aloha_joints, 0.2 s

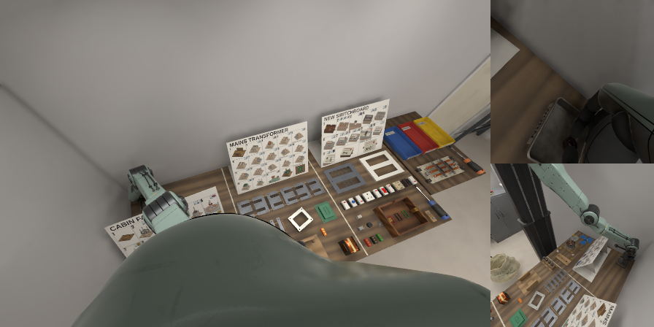R joints -27 39 28 17 -49 -72, 636 316 38, 17 -29 -94, 10 96 -28, 6, tips 23 37 129, 24 72 131, 8 53 82, -13 49 73. Torso joints 834. Base. Head -17 57. Camera 97 -21 1001, 52 -16 -84, -30 -95 0
[-0.468, 0.683, 0.493, 0.293, -0.851, -1.254, 0.05, 0.023, 0.037, 0.129, 0.024, 0.072, 0.131, 0.008, 0.053, 0.082, -0.013, 0.049, 0.073, 0.834, 0.000, 0.000, 0.000, -0.302, 1.001]

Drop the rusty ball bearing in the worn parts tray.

[-0.466, 0.698, 0.440, 0.307, -0.812, -1.275, 0.04, 0.023, 0.037, 0.129, 0.024, 0.072, 0.131, 0.008, 0.053, 0.082, -0.013, 0.050, 0.072, 0.834, 0.000, 0.000, 0.000, -0.303, 1.000]
